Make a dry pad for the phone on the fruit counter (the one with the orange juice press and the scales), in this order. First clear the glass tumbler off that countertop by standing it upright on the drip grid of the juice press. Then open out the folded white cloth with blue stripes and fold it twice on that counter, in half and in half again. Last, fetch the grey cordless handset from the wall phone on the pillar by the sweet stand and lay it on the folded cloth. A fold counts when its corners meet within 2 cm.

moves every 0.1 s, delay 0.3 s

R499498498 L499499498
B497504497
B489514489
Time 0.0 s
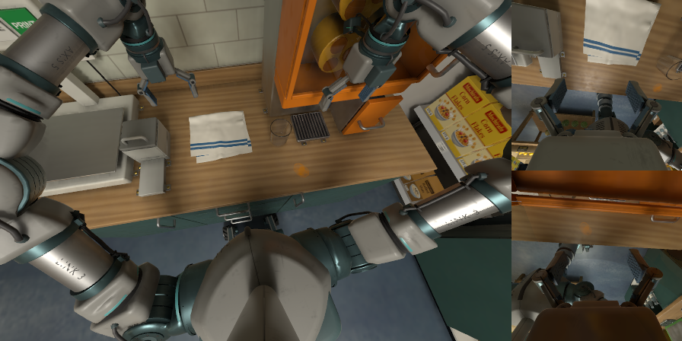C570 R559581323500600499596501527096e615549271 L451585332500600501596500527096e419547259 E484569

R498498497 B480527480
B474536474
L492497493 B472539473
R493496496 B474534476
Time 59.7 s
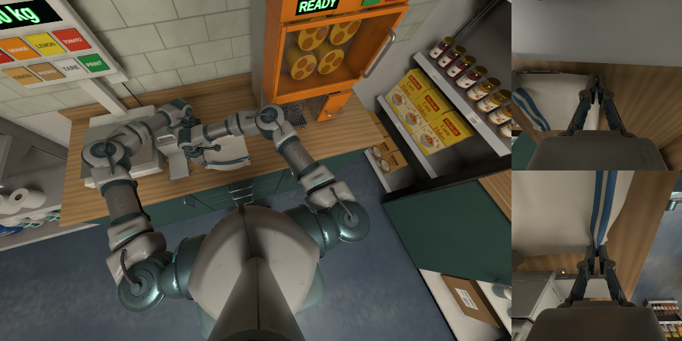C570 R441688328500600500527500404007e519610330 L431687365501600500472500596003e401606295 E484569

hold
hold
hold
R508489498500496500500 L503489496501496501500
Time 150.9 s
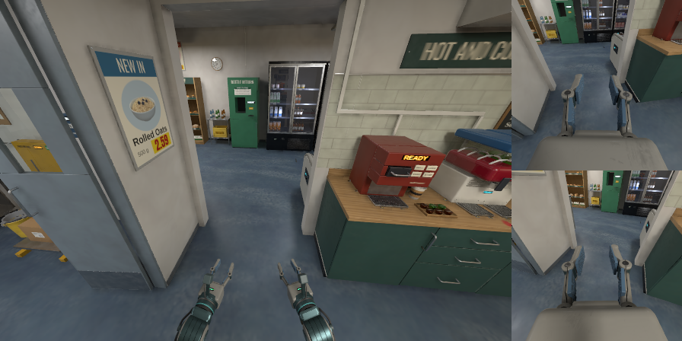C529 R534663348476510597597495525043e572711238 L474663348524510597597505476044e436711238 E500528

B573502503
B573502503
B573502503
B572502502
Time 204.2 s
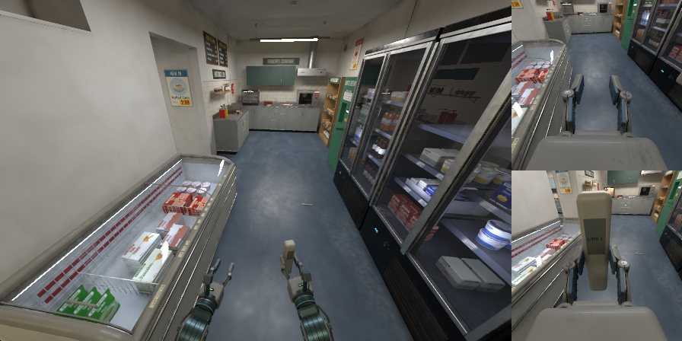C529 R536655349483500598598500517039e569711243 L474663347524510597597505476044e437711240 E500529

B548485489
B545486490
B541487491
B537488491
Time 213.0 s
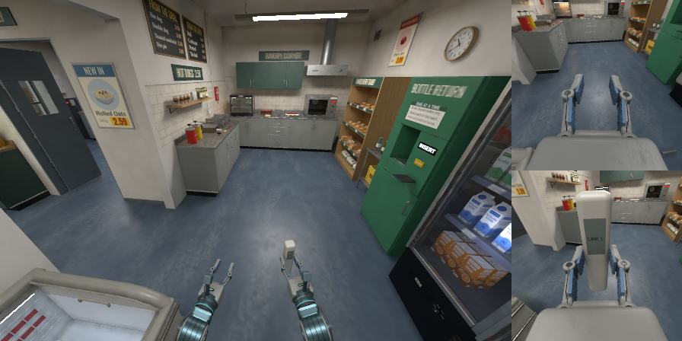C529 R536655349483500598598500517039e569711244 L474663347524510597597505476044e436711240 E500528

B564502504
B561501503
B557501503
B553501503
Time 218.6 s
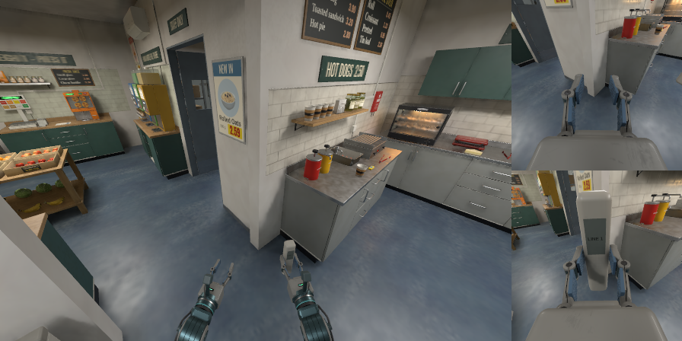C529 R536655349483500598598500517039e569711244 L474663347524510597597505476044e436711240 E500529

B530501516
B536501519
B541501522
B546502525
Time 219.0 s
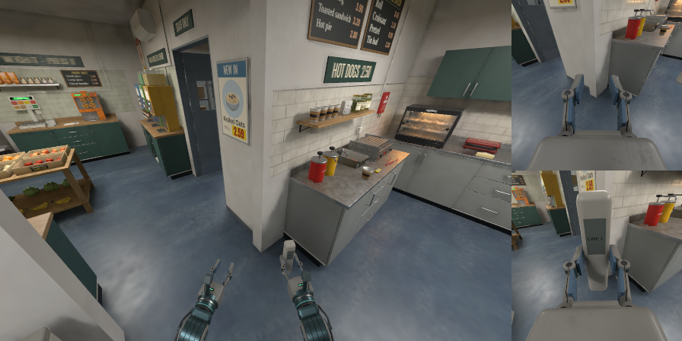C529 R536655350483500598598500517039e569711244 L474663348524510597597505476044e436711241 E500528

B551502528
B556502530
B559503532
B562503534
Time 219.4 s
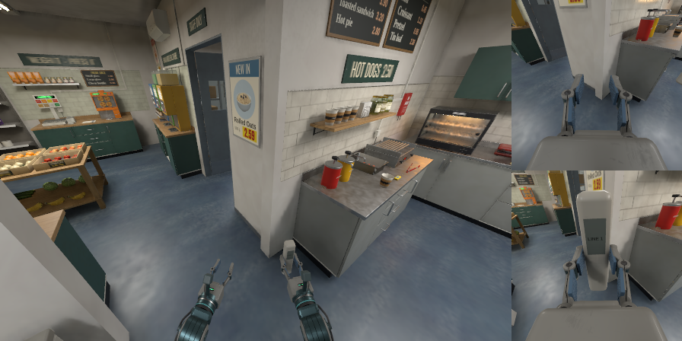C529 R536655350483500598598500517039e568711244 L474663348524510597597505476044e436711241 E500528

B565503535
B568504537
B570504538
B572504539
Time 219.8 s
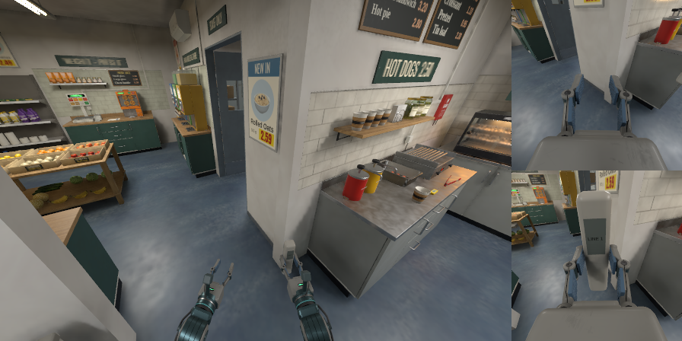C529 R536655349483500598598501517039e568711244 L474663348524510597597505476044e436711241 E500529

B573504540
B573504540
B573503539
B572503539
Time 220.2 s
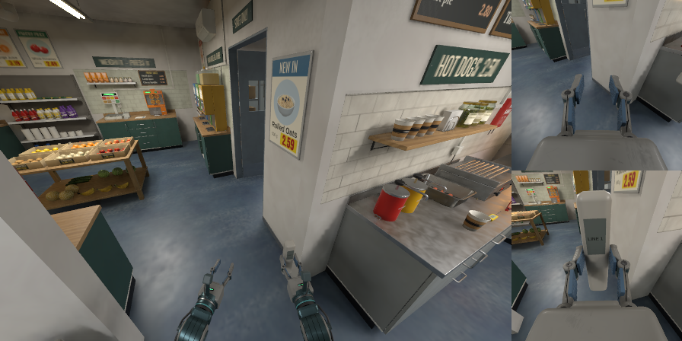C529 R535655349483500598598500517039e568711244 L473663348524510597597505476044e435711241 E500529

B571504539
B570504538
B568504537
B565503536
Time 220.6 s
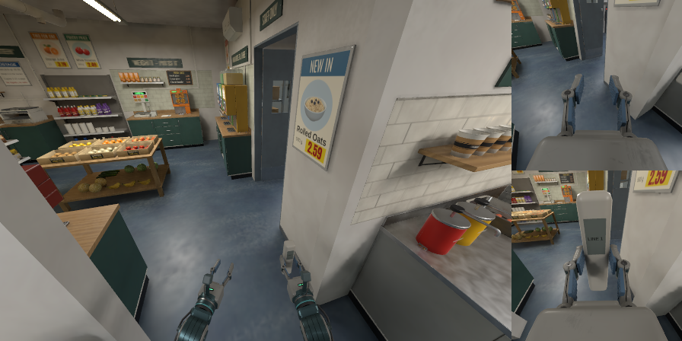C529 R535655349483500598598500517039e568711243 L473663347524510597597505476044e436711240 E500529

B562503533
B559503531
B554502530
B550502528
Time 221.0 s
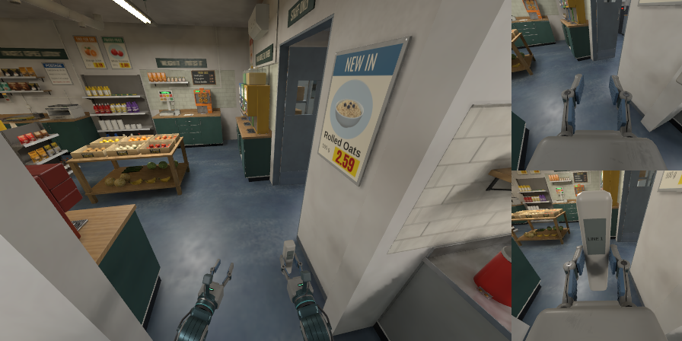C530 R535655349483500598598500517039e568711243 L473663347524511597597505476044e436711240 E500529

B546502525
B540502522
B535501519
B530501516
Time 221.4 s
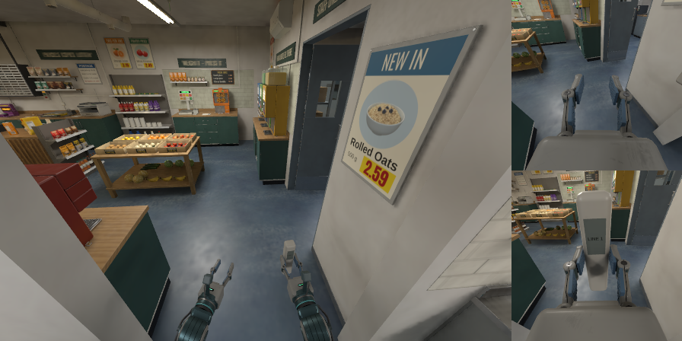C529 R536655349483500598598500517039e569711243 L474663347524510597597505476044e436711240 E500529

B524500513
B517500509
B511500506
B506501503
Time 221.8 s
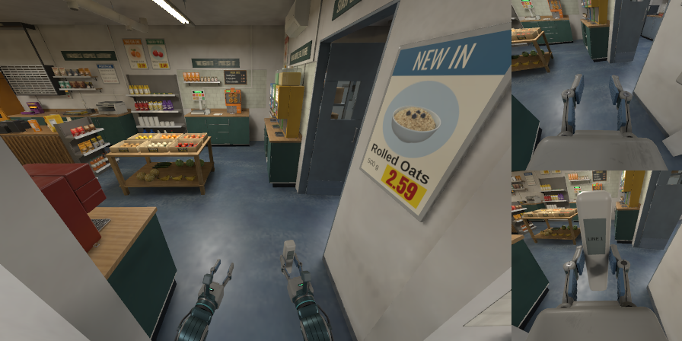C529 R536655349483500598598500517039e569711243 L474663347524510597597505476044e436711240 E500529

hold
hold
hold
hold
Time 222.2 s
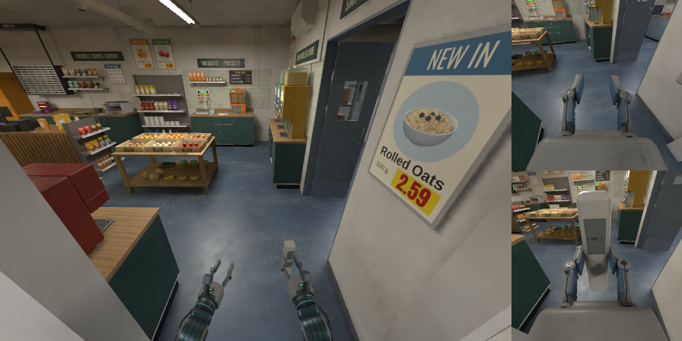C529 R536655349483500598598500517039e569711243 L474663347524510597597505476044e436711240 E500529

hold
B501500500
B504500500
B509500501
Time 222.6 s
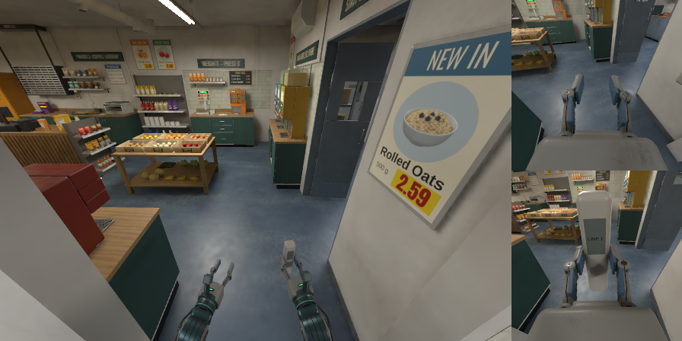C529 R536655349483500598598500517039e569711244 L474663348524510597597505476044e436711241 E500528

B515500501
B522500501
B527500501
B533500502
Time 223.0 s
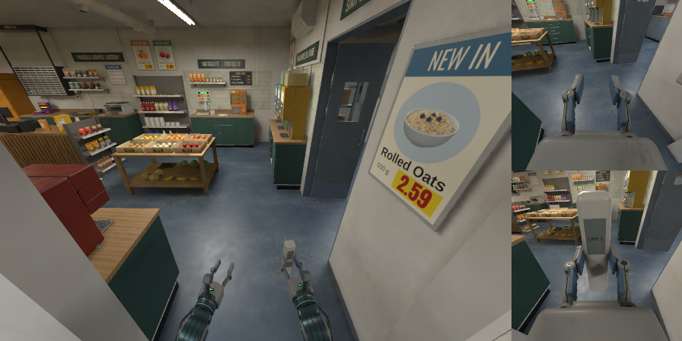C529 R536655350483500598598500517039e569711244 L474663348524510597597505476044e436711241 E500528

B538500502
B543500502
B547500502
B552500502
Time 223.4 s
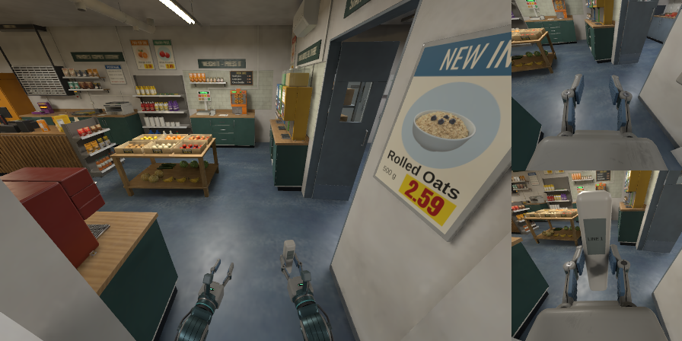C529 R536655350483500598598500517039e569711242 L474663348524510597597505476044e436711239 E500528

B556500503
B561500503
B563500503
B566500503
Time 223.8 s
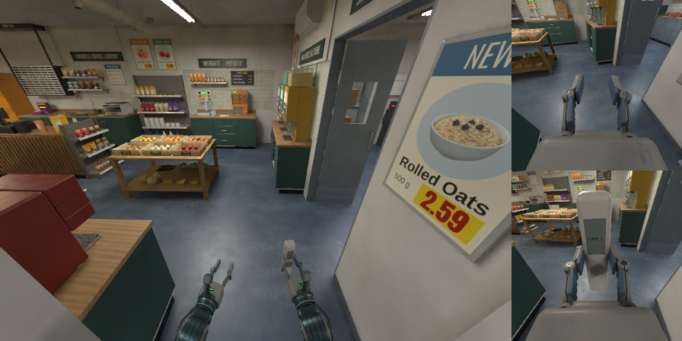C529 R536655350483500598598500517039e569711241 L474663348524510597597505476044e436711238 E500528

B568500504
B570500504
B572500503
B573500503
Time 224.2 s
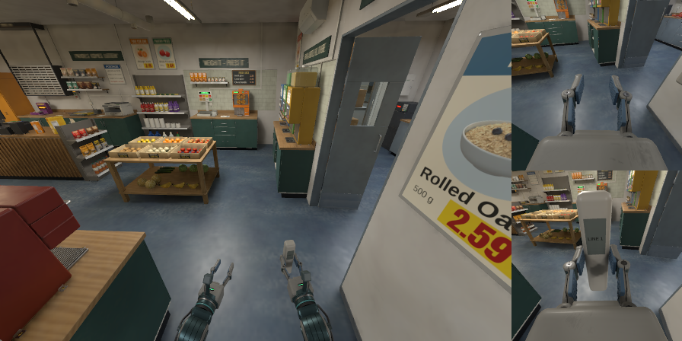C529 R536655349483500598598500517039e569711240 L474663348524510597597505476044e436711237 E500528

B573500504
B573500504
B573500504
B572500503
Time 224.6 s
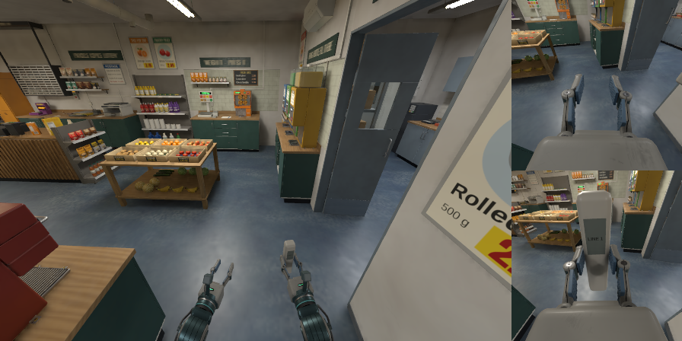C529 R536655349483500598598500517039e569711239 L474663347524510597597505476044e436711236 E500529

B570500503
B568500503
B566500503
B563500503
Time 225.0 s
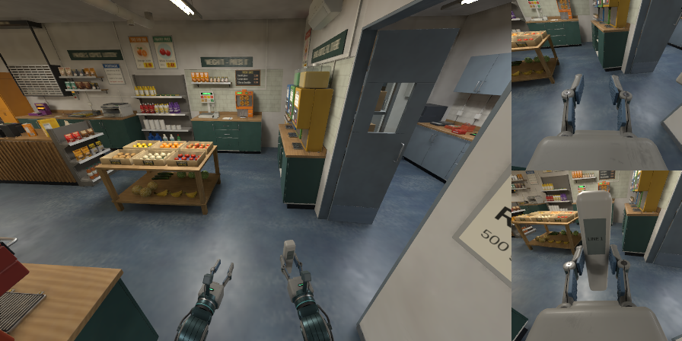C529 R536655349483500598598500517039e569711239 L474663347524510597597505476044e436711236 E500528

B559500503
B556500503
B552500503
B548500503
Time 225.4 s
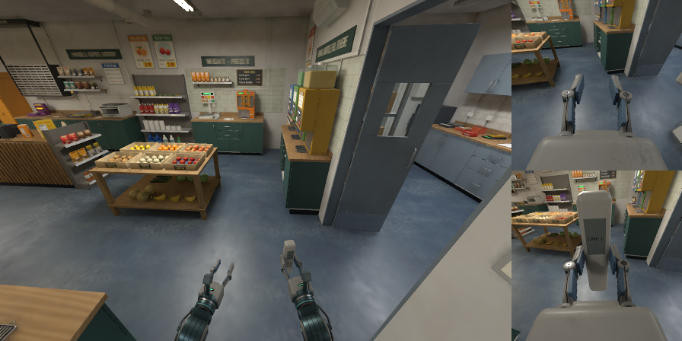C529 R536655349483500598598500517039e569711240 L474663347524510597597505476044e436711237 E500529

B543500502
B537500502
B532500502
B527500501
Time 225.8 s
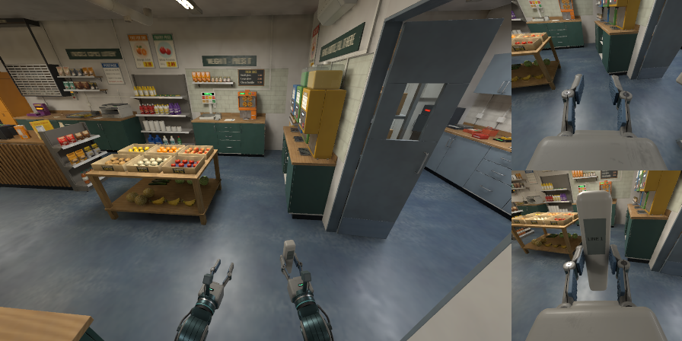C529 R536655349483500598598500517039e569711241 L474663347524510597597505476044e436711238 E500529

B522500501
B516500501
B509500500
B504500500
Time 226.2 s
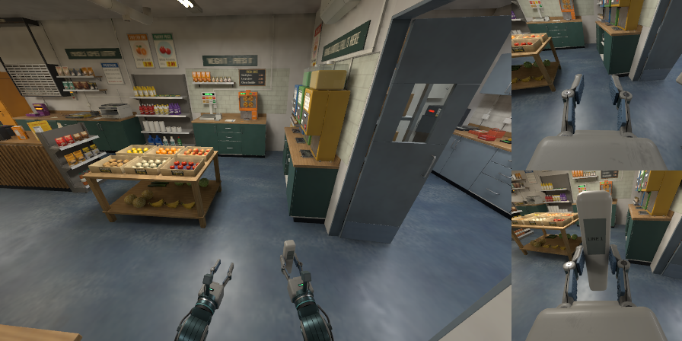C529 R536655349483500598598500517039e569711242 L474663347524510597597505476044e436711239 E500529

B503500500
B507500500
B514500501
B520500501
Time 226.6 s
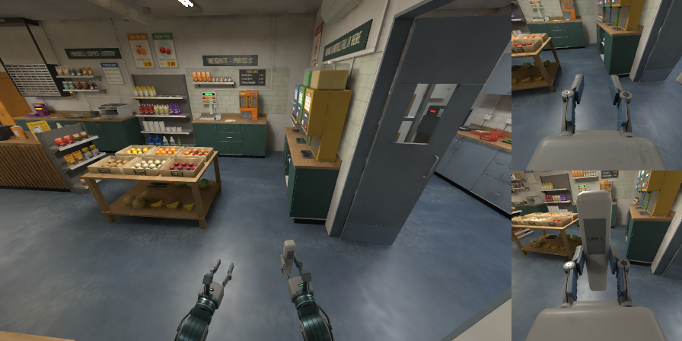C529 R536655349483500598598500517039e569711243 L474663347524510597597505476044e436711240 E500529

B526500501
B531500502
B536500502
B542500502
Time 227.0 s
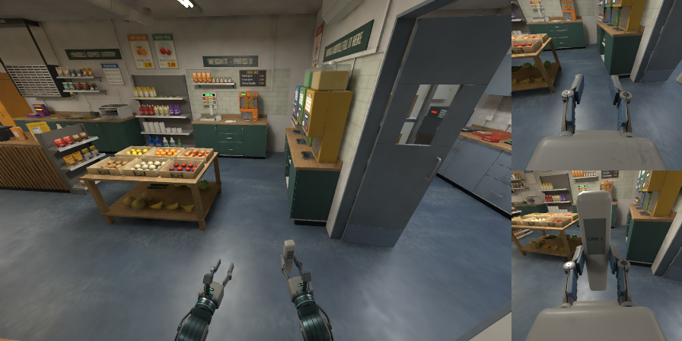C529 R536655350483500598598500517039e569711243 L474663348524510597597505476044e436711240 E500528

B547500502
B551500502
B555500503
B559500503
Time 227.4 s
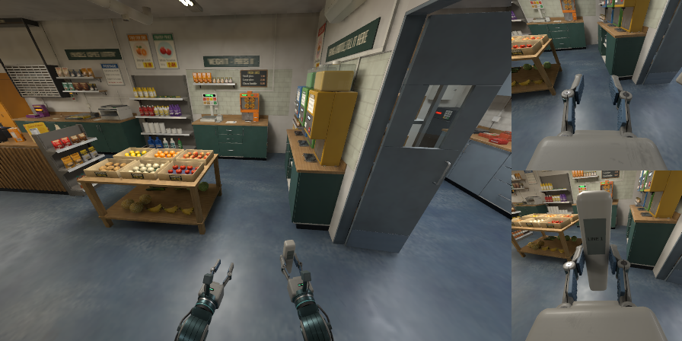C529 R536655350483500598598500517039e569711242 L474663348524510597597505476044e436711239 E500528

B562500503
B565500503
B568500503
B570500503
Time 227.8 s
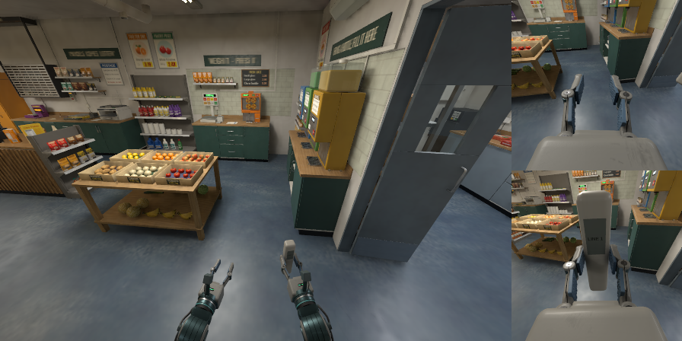C529 R536655350483500598598500517039e569711241 L474663348524510597597505476044e436711238 E500528

B571500503
B572500504
B574500504
B573500503
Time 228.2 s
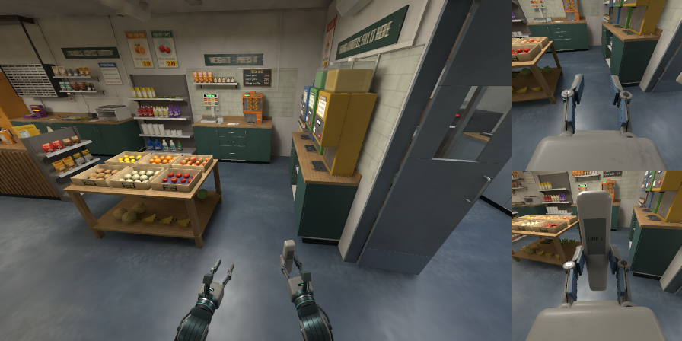C529 R536655349483500598598500517039e569711240 L474663348524510597597505476044e436711237 E500528

B573500503
B572500503
B571500504
B569500504
